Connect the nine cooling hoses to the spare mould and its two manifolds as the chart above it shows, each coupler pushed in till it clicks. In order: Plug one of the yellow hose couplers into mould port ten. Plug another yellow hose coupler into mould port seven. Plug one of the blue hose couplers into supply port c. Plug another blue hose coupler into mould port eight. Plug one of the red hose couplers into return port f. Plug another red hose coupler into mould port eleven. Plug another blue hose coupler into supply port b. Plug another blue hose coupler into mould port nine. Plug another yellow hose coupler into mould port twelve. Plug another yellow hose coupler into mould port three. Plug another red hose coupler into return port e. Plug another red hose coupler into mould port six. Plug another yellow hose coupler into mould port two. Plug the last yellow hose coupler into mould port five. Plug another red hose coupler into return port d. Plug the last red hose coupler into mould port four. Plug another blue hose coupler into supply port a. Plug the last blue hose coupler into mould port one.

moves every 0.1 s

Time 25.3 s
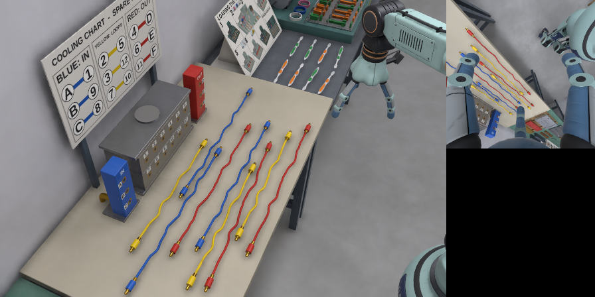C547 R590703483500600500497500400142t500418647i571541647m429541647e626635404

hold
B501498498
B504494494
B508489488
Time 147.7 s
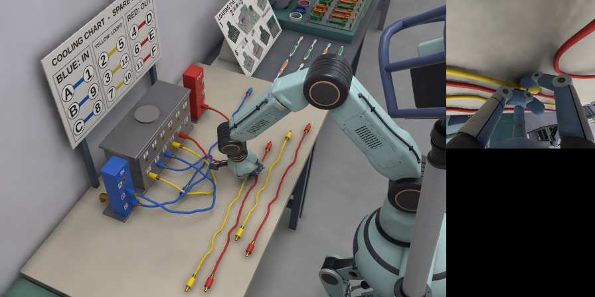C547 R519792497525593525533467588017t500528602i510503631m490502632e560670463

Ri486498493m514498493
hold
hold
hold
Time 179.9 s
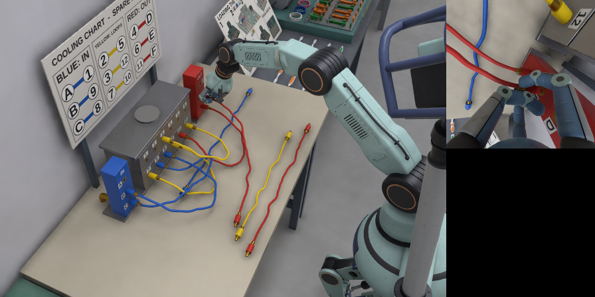C547 R486769565469594517418465545015t500528601i511499629m491501628e564686495

R496497502
R495498502501499501500
R494499502
R494499502
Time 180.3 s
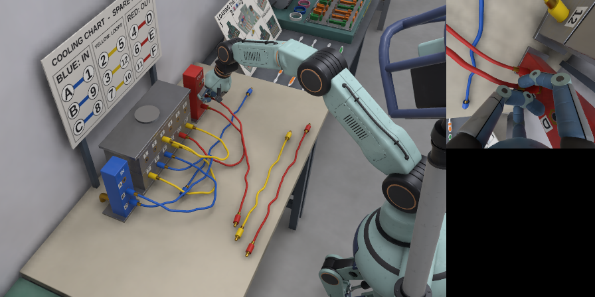C547 R485769565468593517418464544016t500528601i511498629m491500628e564686495

R493499503
R492500504
R491500504
R490500504
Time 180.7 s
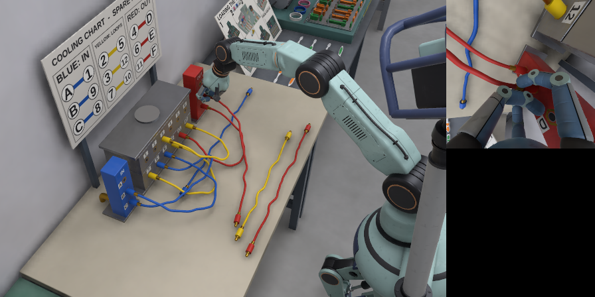C547 R483769566468593517418464544016t500528601i511495627m491498627e563689496

R490500503
R499500500500500500500
hold
R499500500
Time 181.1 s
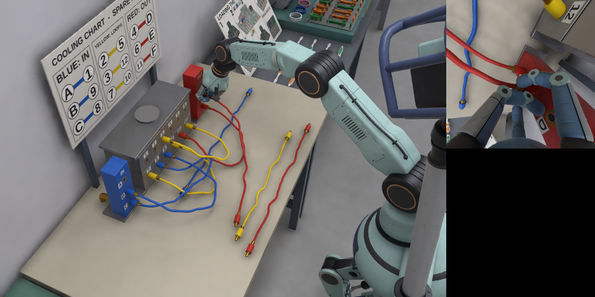C547 R483769566468593517418464544016t500528601i511495628m491498627e563689496

hold
hold
hold
R503499498
R508499496
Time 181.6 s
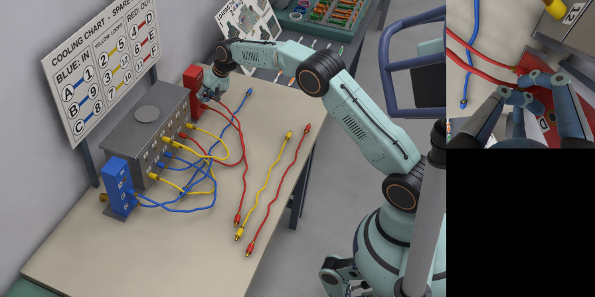C547 R484769566468593517418464544016t500528601i511497629m491500628e563688496

hold
R504500498
hold
R502499499
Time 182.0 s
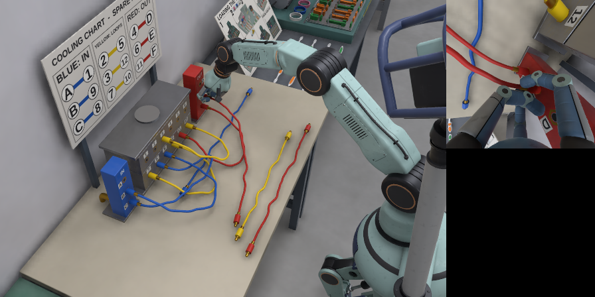C547 R485769565468593517418464544016t500528601i511501630m491504629e564686495

Ri504503504m498502503
Ri515510508m485509508
Rt500500501i515514509m484511509
Ri516515508m483511509
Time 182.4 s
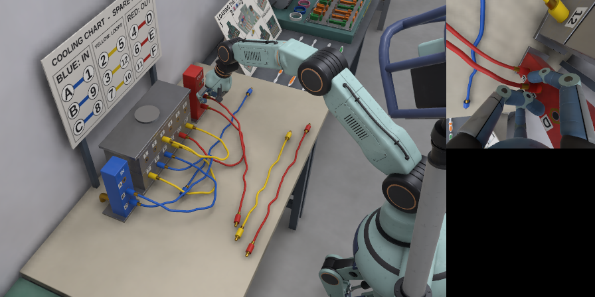C547 R486768565468593517418464544036t500528601i523512639m479512637e564686495

Ri502504505m497502505
Rt500500501i494497504m505497504
Rm508495503
Ri494497503m505497503
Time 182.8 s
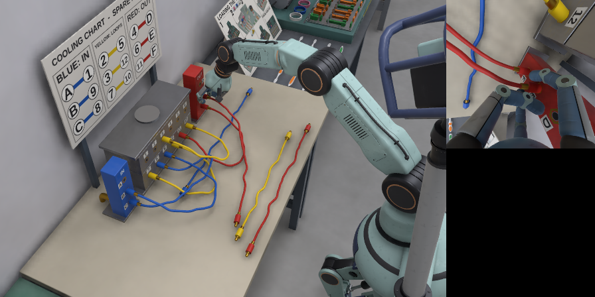C547 R485769565468593517418464544034t500528603i521512644m480511643e564686495

Ri498499503m501499504
hold
hold
R508487485500498500500t500477520i508504487m492505487
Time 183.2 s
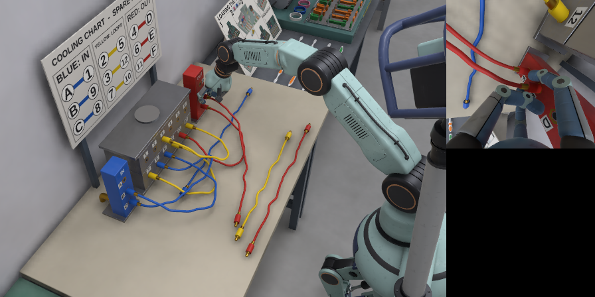C547 R486768565468593517417464544033t500528603i520512646m480511646e564686495

R516475469500495500500t500454530i508504486m492505486
R519476454500487500500
R519486445499478499500i497498496m504498496
R516494442499473499500i492495499m507496499
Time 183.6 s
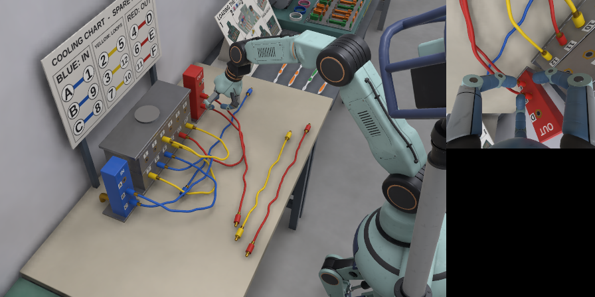C547 R494760544465593510410464523032t500483632i525514633m476514633e573669484

R514498442499470499500t500500499i497499498m503498498
R513500442499469499500t500508495i491495494m508495494
R512501444499469499500t500499500i496498500m504498500
R510502446499469499500t500497502i498499502m502499502
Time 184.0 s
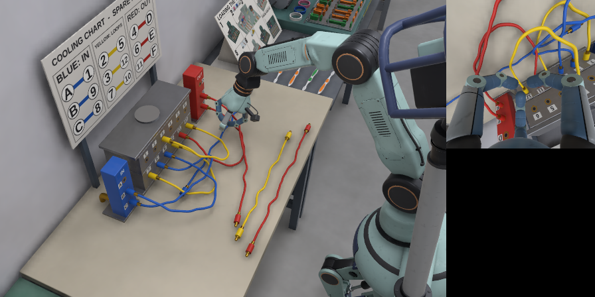C547 R499759522465593496408464486019t500487630i517510629m483510629e579660474

R509504447499469499500t500495503i499500503m501499503
R509505447499469499500t500503499i496498498m504497498
R509505447499469499500t500510494i487492491m513492491
R510506446499469499500t500502498i496498498m504498498
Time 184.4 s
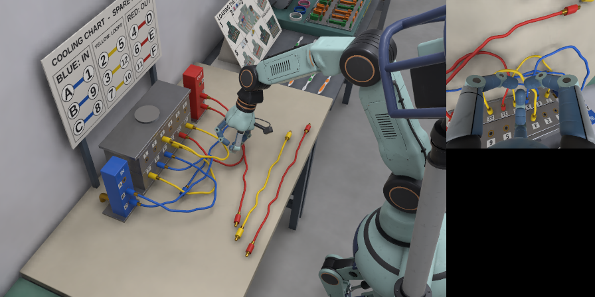C547 R504762495473594479427465441007t500489629i510506628m490505628e582656467

R510508444500469499500t500495502i503501503m497502503
R509511444500470499500t500493504
R509513443499470500500
R508516445499473500500
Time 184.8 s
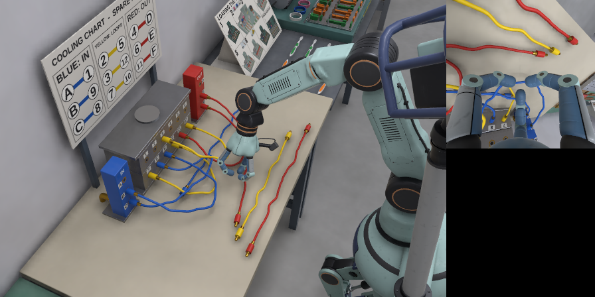C547 R509766473483594470456466417018t500482632i515508632m485509632e582654461

R508520451499477499500
R506523466499484499500
R503524480500490500500
R502515491500495500500
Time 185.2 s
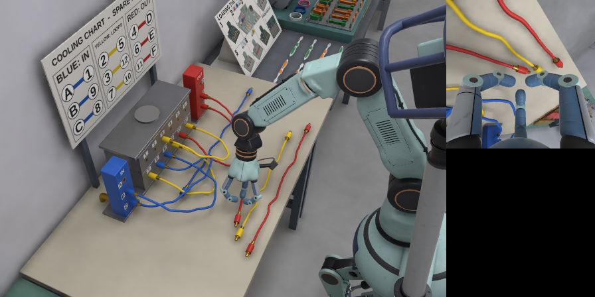C547 R512776457493594467479466408019t500482633i516508632m484509632e577656459

R501505498
hold
hold
Rt500505504
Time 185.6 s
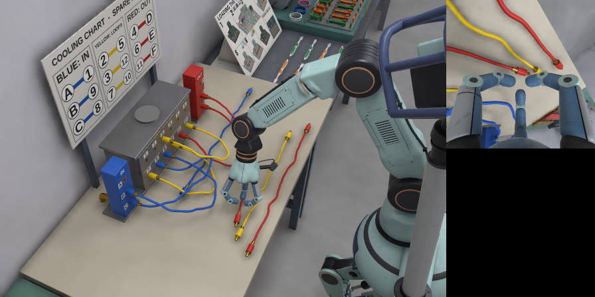C547 R512777457493594467480466408019t500482633i516508632m484509632e576657459

Rt500513504
Rt500519495
Rt500524484
Rt500523482
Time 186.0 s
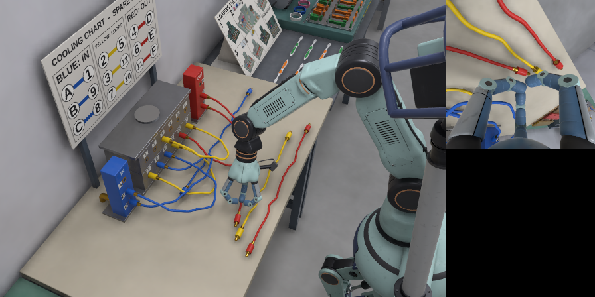C547 R512777457493594467480466408008t500502629i516508632m484509632e576657459

Rt500521480
Rt500518481
Rt500512485
hold
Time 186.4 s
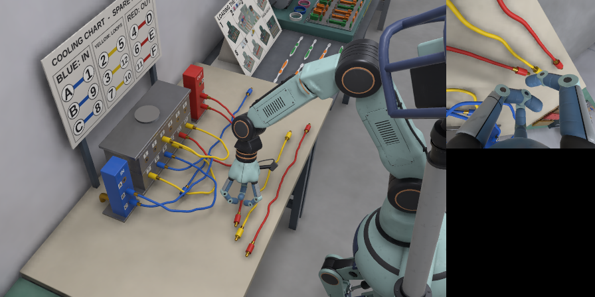C547 R512777457493594467480466408025t500527604i516508632m484509632e576657459

hold
R497510500t500501499
R495520501
R495524501
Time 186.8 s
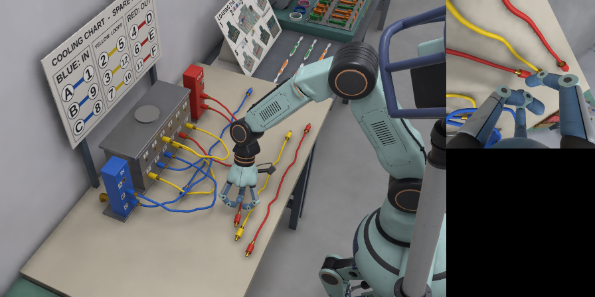C547 R511782457493594467480466408026t500528602i516508632m484509632e573659460

R497524501
R499520501
R500516501t500500499
R500512500
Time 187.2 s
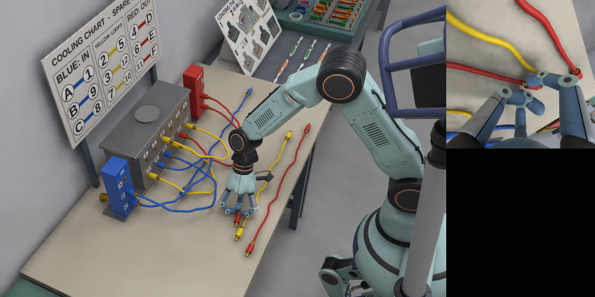C547 R510791457493594467480466408026t500528602i516508632m484509632e567664462

R499508500t500500499
hold
R500501500
Rt500500501
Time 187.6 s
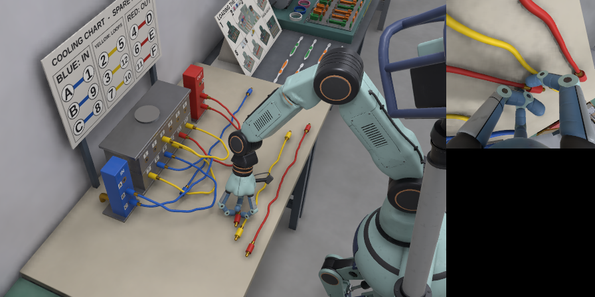C547 R510792457493594467480466408026t500528601i516508632m484509632e566665462

hold
hold
Ri491495502m509495502
Ri486493492m513492492
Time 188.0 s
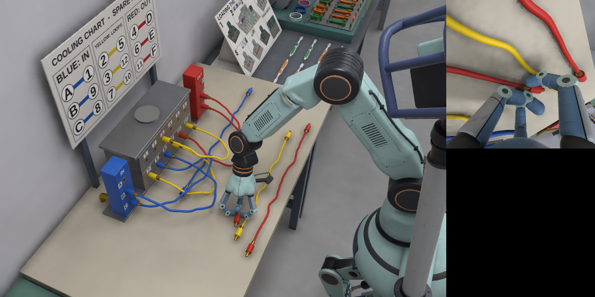C547 R510792457493594467480466408021t500528602i512507634m488507634e566665462

Rt500500499i485492488m515492488
Ri485492487m515492487
Ri484496487m516496487
Ri483499486m517500486
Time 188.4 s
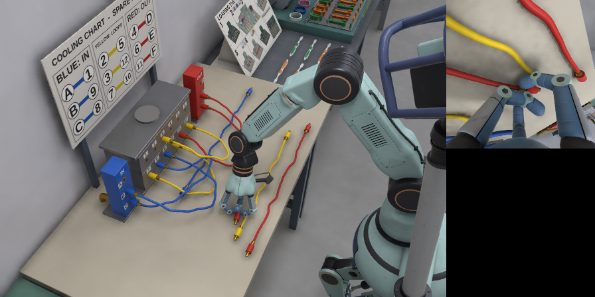C547 R510792457493594467480466408016t500528601i510500628m490500628e566665462

Ri482501486m518502486
Rt500500501
Ri482501488m518501488
hold
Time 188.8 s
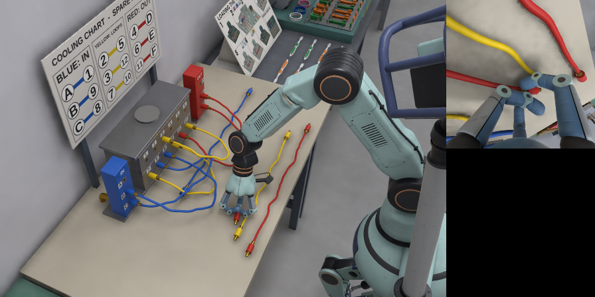C547 R510792457493594467480466408016t500528602i509502627m490502627e566665462

hold
R501486501
R503472503499501501500
R504460507497502501500
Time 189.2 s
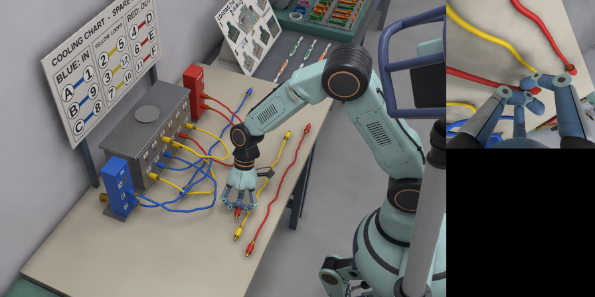C547 R510786458492594466479465408016t500528602i509502627m490502627e570661461

R504454511496503501500
R503451518495507501500
R502452525494510501500
R500456533493514502500
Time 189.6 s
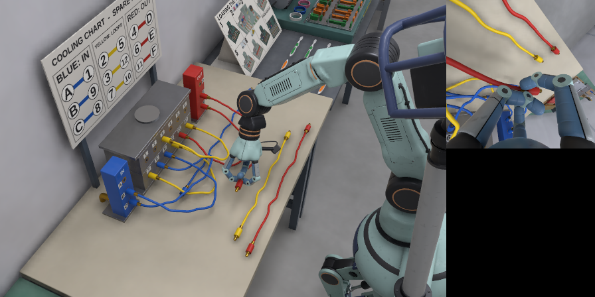C547 R512763467485590460469457415016t500528602i509502627m490502627e582654461

R497462539493518502500
R494470546494522503500
R493479548495524503500
R493485546497526503500
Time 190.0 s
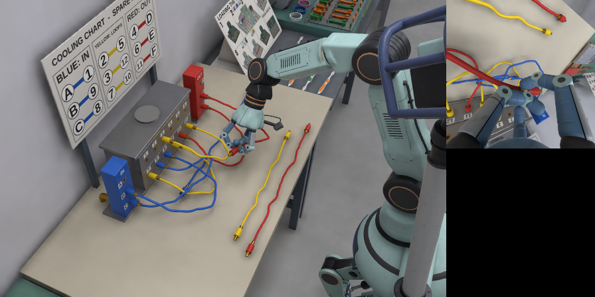C547 R508750487467586461445449434015t500528602i509502627m490502627e587652464

R492489541498527502500
R491493538499527501500
R491497537500527500500
R492500535501527499500
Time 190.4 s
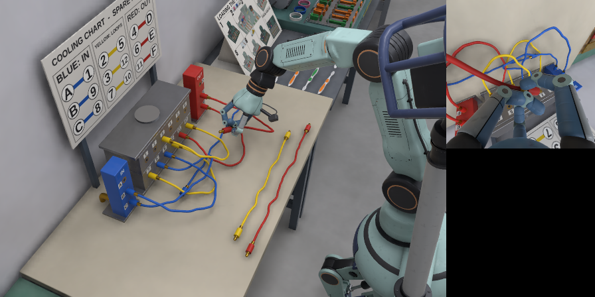C547 R504748502455585473426447458016t500528602i509502627m490502627e589653467

R493502532502527498500
R492503531502527498500
R489504530501527498500
R487504530501527497500
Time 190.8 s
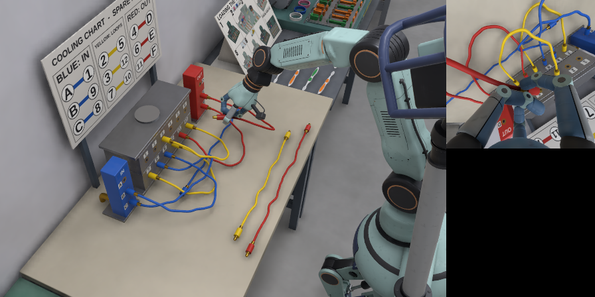C547 R500750518451587496413451496016t500528602i509502627m490502628e587654468

R484505529501526495500
R477506528500526494500
R470509526499525493500
R468517523499520493500
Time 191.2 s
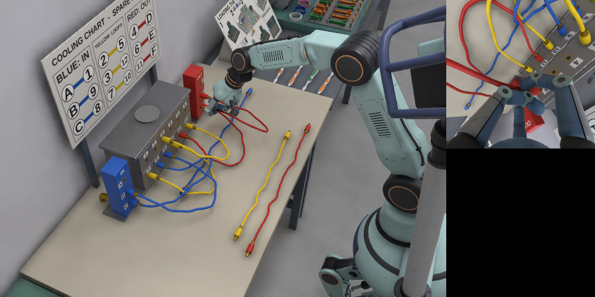C547 R491752529460591511413458525016t500528602i509502627m490502628e578660473

R471525518499514495500
R478527512499508497500
R486524506
R493514502500501500500
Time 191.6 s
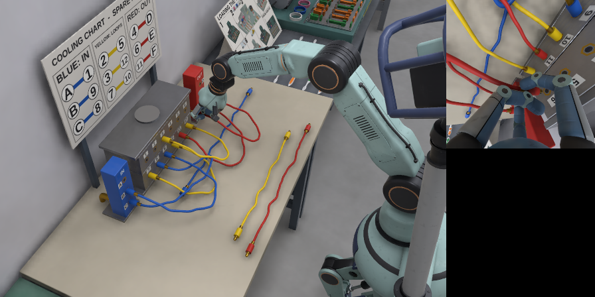C547 R481764535467593514415464538016t500528602i509502627m490502628e567671479

hold
hold
hold
hold
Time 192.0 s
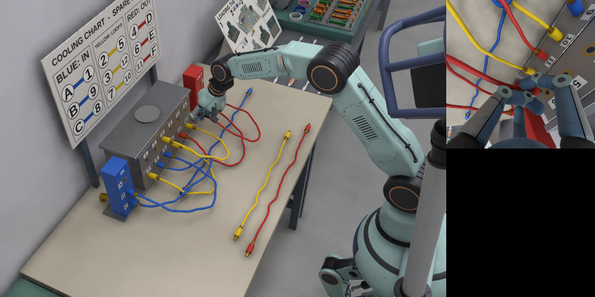C547 R481764535467593515415464538015t500528602i509502627m490502628e566671479

hold
hold
R496499501
R493497501
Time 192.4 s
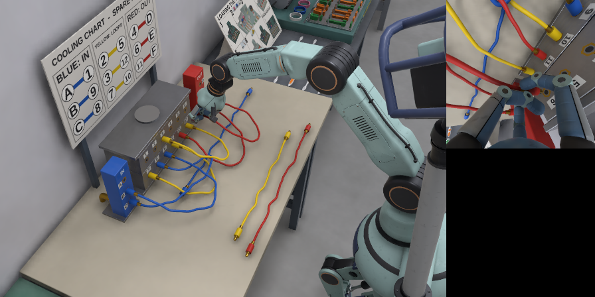C547 R479764535467593515415464538016t500528602i509502627m490502627e566672479

R492498502
R494499502
R496499501
hold
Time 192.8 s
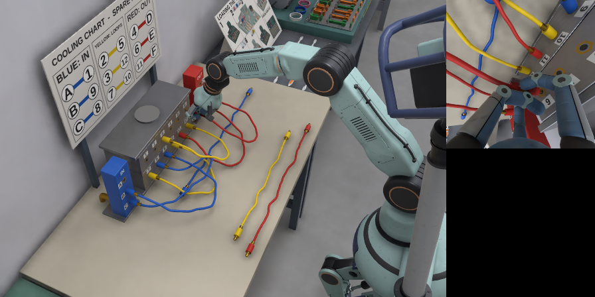C547 R477763536467593515415464538016t500528602i509502627m490502627e564673480

hold
hold
R500500501
R499500502
R498501503
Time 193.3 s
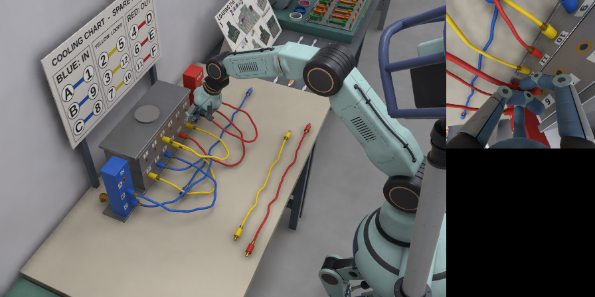C547 R477763536467593515415464538016t500528602i509502627m490502627e564674480

R498502504
R498503505
R497503504
R496501502
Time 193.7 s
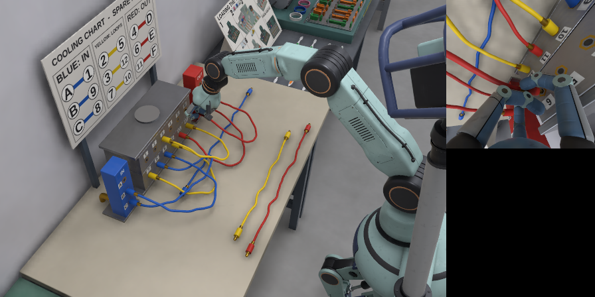C547 R476764538467593515415464539016t500528602i509502628m490502627e563676481

R496500501
R497500501
R497500502
R497500502
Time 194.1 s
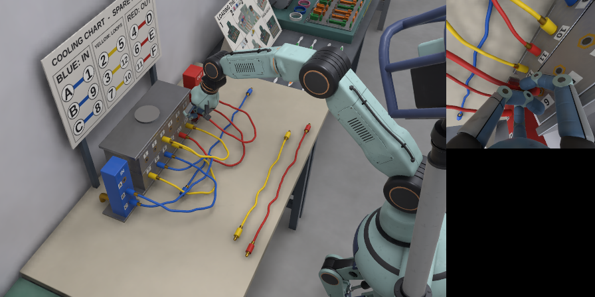C547 R475764538467593515415464538015t500528602i510502627m490502627e562677482

R496500503
R495500503
R494500503
R493499503
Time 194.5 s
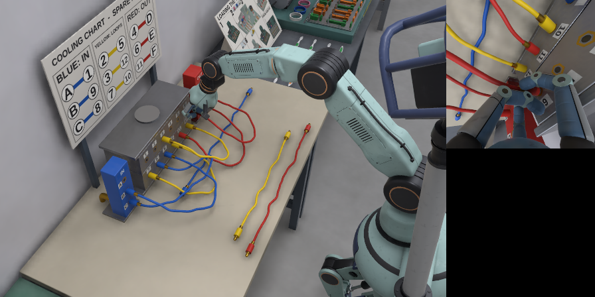C547 R473764539467593514415464538015t500528602i510501627m490501627e561678482

R492499504
R492500504
R491500505
R500501500
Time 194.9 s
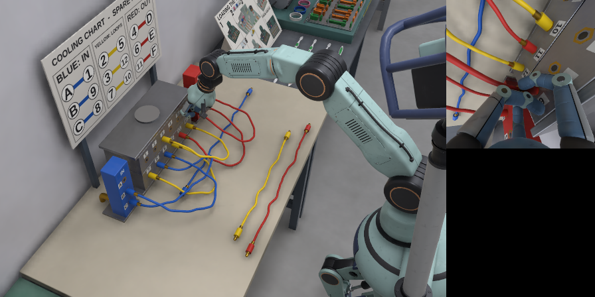C547 R472764540467593514415464538015t500528602i510499626m491499626e560680483

hold
hold
R500500501500500499500
hold
